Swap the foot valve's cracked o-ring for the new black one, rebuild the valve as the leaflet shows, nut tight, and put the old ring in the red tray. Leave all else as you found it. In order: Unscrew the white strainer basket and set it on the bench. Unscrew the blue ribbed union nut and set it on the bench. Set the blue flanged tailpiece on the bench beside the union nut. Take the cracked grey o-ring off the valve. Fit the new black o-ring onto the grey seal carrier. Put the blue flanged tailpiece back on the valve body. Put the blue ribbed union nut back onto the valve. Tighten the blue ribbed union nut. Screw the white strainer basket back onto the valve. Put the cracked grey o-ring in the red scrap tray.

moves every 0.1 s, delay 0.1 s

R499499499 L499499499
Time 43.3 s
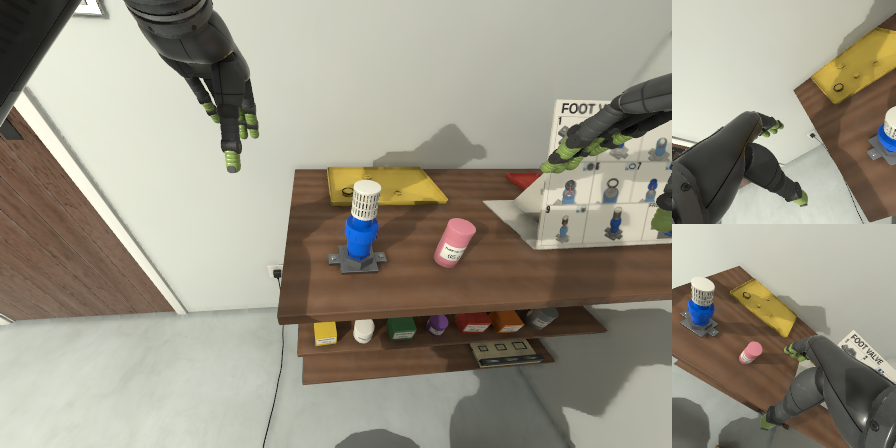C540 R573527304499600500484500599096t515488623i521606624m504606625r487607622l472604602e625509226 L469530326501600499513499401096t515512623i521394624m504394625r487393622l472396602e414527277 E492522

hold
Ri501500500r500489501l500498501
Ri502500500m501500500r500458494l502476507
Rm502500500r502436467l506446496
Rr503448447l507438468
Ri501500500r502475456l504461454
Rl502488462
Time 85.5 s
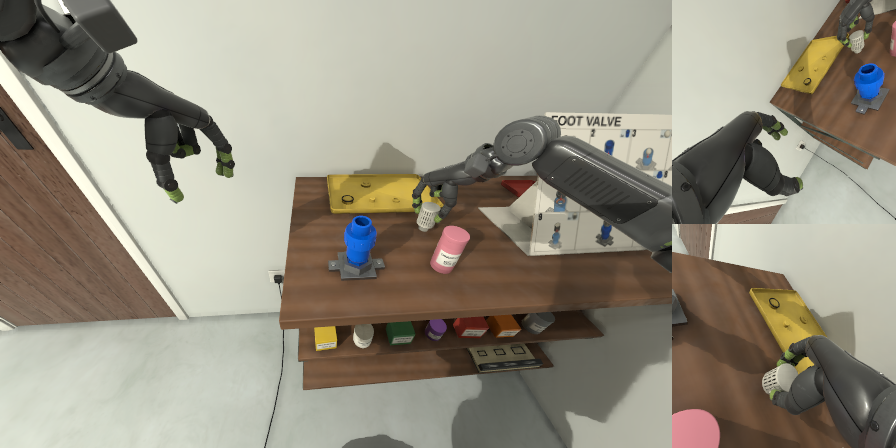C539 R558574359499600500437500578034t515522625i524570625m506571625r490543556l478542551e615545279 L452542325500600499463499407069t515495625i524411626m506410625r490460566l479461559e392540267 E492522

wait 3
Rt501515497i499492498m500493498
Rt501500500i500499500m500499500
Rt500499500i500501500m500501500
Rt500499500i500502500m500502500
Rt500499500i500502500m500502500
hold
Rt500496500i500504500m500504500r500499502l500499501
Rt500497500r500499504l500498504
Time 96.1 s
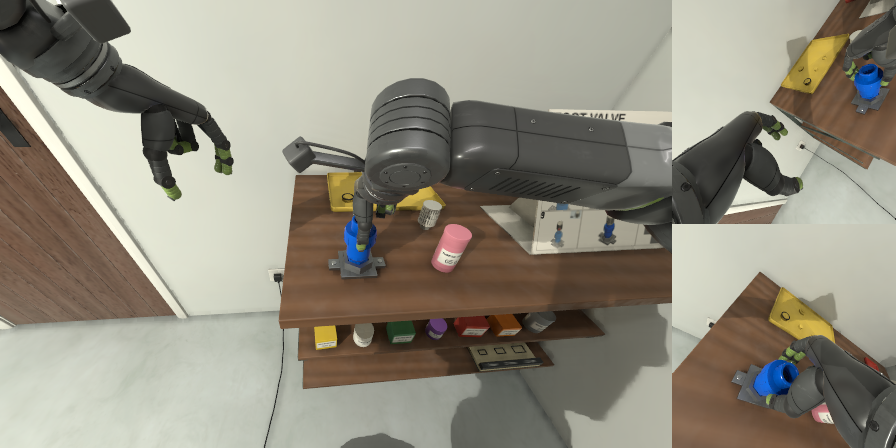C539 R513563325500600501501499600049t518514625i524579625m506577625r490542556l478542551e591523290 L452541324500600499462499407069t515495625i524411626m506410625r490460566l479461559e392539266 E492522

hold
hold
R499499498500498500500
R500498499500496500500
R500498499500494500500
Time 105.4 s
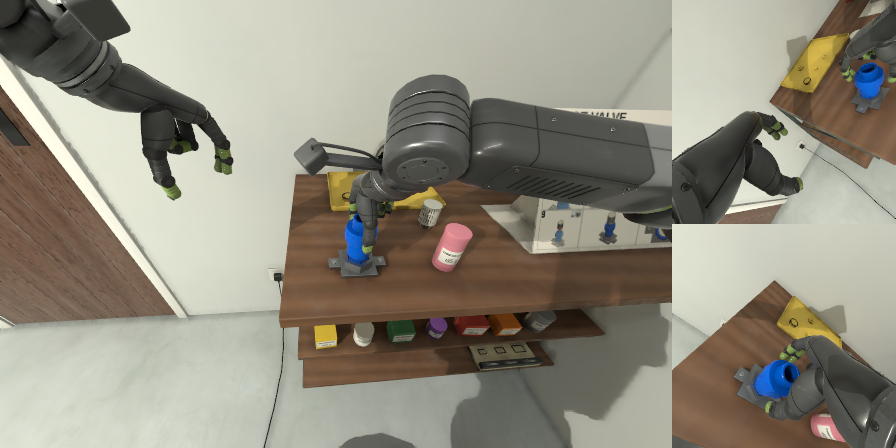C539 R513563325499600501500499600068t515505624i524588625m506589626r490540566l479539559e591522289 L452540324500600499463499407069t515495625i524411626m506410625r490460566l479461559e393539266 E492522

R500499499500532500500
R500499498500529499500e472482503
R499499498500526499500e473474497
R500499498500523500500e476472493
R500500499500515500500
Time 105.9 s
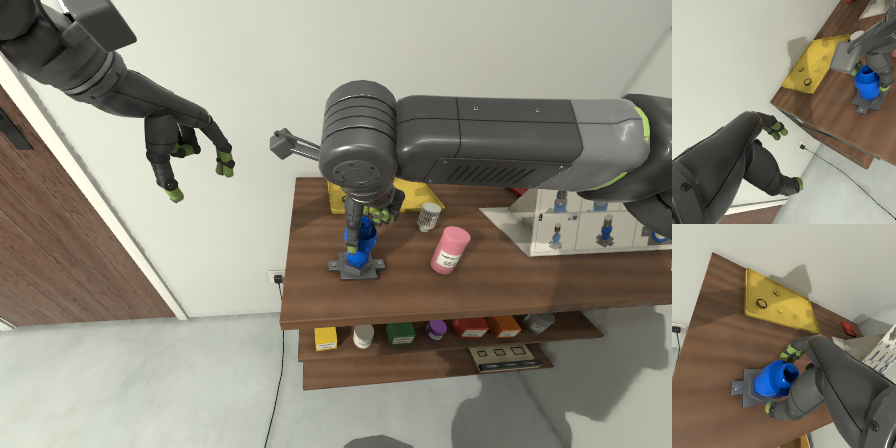C539 R512565326500600501547499588068t515505624i524588625m506589626r490540566l479539559e578514290 L452542325500600499462499407069t515495625i524411626m506410625r490460566l479461559e392540267 E492522

hold
hold
hold
hold
Rt500506500i499495500m500495500
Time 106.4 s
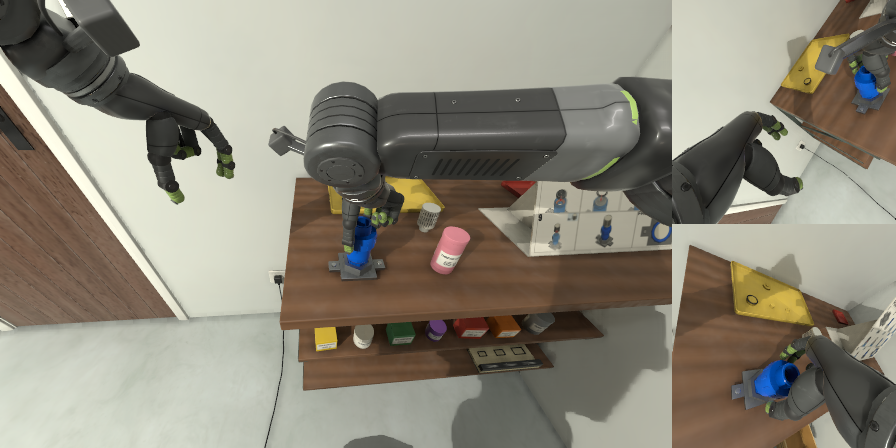C539 R512564326500600501552499586068t515505624i524588625m506589626r490540566l479539559e577512290 L452542325500600499463499407069t515495625i524411626m506410625r490460566l479461559e392540266 E492522

hold
Ri500495500m500495500
Rt500505500i500495500m500495500
Rt500504500i500495500m500495500
Rt500504500i500495500m500494500
Rt501500500i500499500m500499499
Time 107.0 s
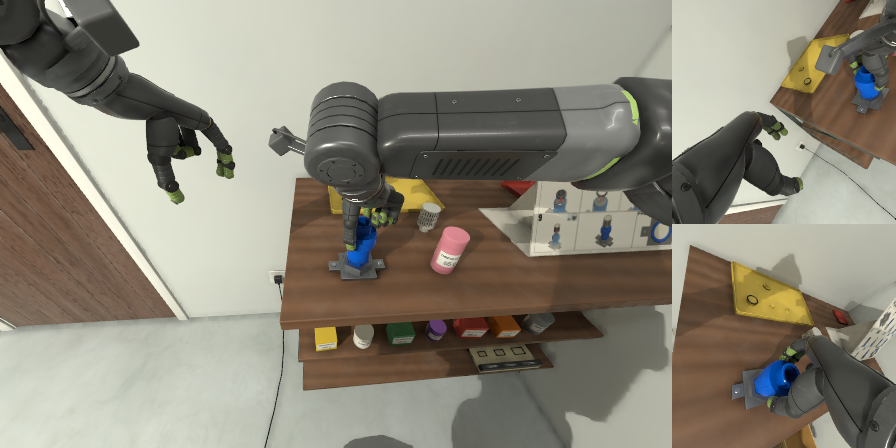C539 R512564326500600501552499586053t515513624i524581626m506581626r490540566l479539559e577512290 L452542325500600499463499407069t515495625i524411626m506410625r490460566l479461559e392540266 E492522

Rt501508500i500497500m500497499r500500499l500500499
Rt501517498i499493499m500493498r500500497l500500497
Rt501521497i499491499m500491498
Ri499490499m500490498r500500497l501500497
Rt501520497i499488499m500488498r500500497l501501497
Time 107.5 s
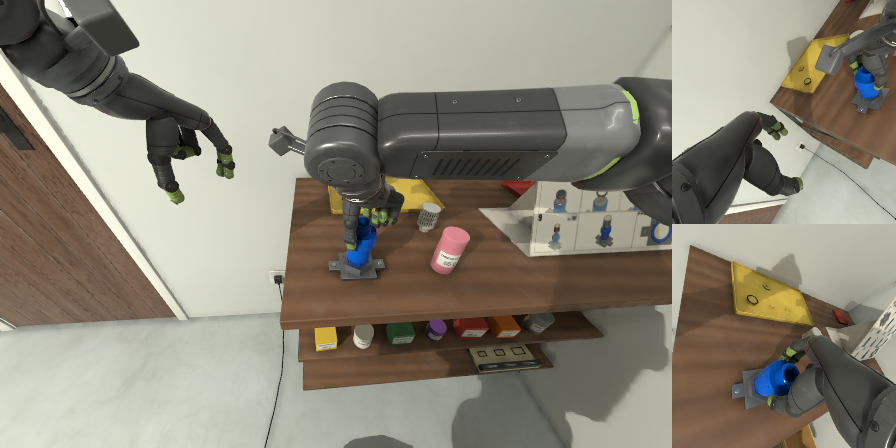C539 R512565326500600501552499586050t515515624i524580625m506580625r490540563l479539557e577512290 L452542325500600499463499407069t515495625i524411626m506410625r490460566l479461559e392540266 E492522

hold
Rr500500497l500500498
Rt501521496r500501497l500500498
R501499499500499500500
R500499499500496500500
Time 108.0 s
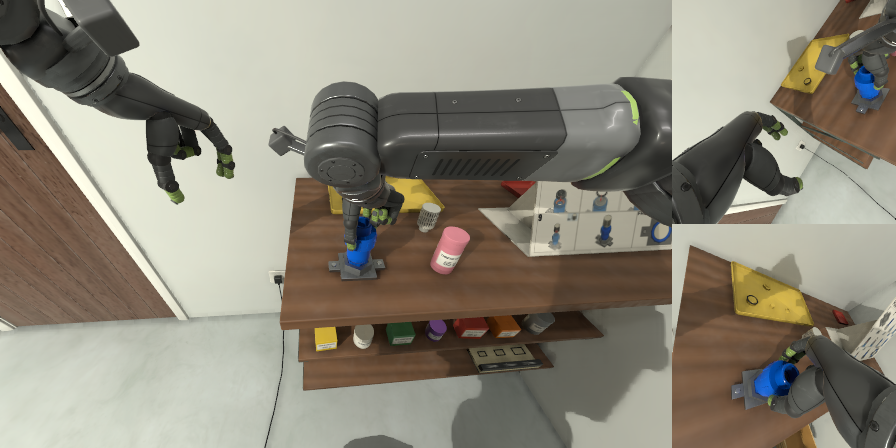C539 R512564326500600501551499586050t515514624i524580626m506579626r490541559l479540553e577512290 L452542325500600499463499407069t515495625i524411626m506410625r490460566l479461559e392540266 E492522

R500499499500492500500r500501498l500501499
R501499499500489500500
R501500498500488500500
R501499498500487501500r500501499l500501499
R501499498500486501500
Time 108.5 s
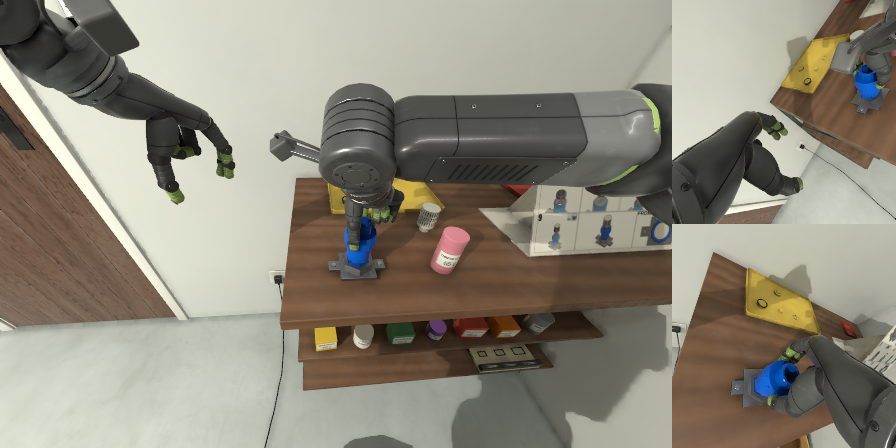C539 R512564326500600501535499594050t515515624i524580626m506579626r490542557l479541552e581514289 L452542325500600499463499407069t515495625i524411626m506410625r490460566l479461559e392540266 E492522

R501499499500486500500e512503497
R500499499500486500500
R500499499500485500500
R501499498500484500500
R500499498500484500500
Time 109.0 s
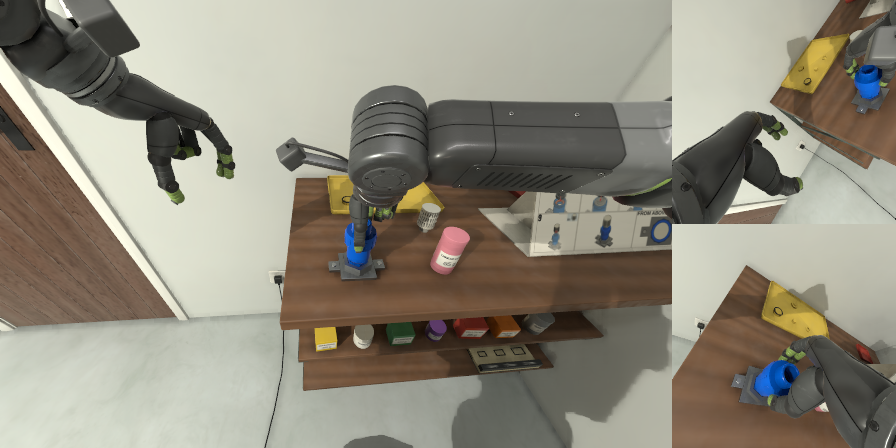C539 R513564326500600501510499599050t516515624i524580626m506579626r490542557l478541551e588516288 L452542325500600499463499407069t515495625i524411626m506410625r490460566l479461559e392540266 E492522

R500499498500483500500
R500499498500483501500
R501499499500482501500
R501499499500482500500t499520496r499501499e514508496
R501499499500482500500
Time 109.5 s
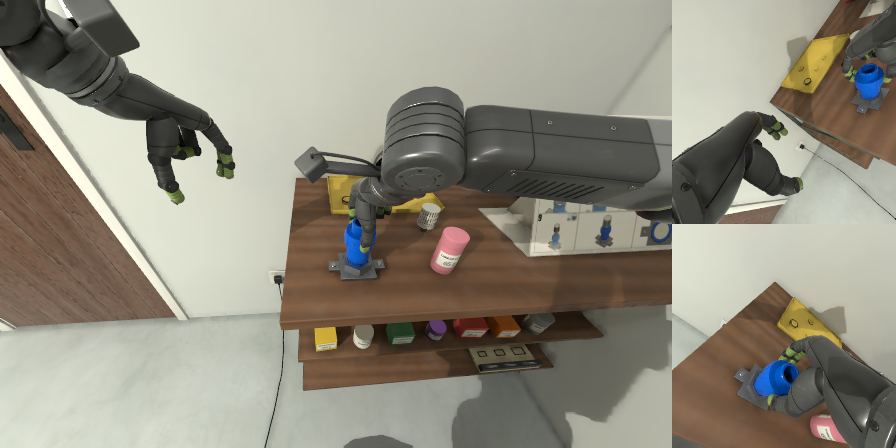C539 R513564326500600501480499598050t515515624i524580626m506579626r490542557l478541551e595521286 L452542325500600499463499407069t515495625i524411626m506410625r490460566l479461559e392540266 E492522

R501499499500482500500
R501499499500481500500
R501499499500481500500
R500499499500481501500
R500499499500481501500
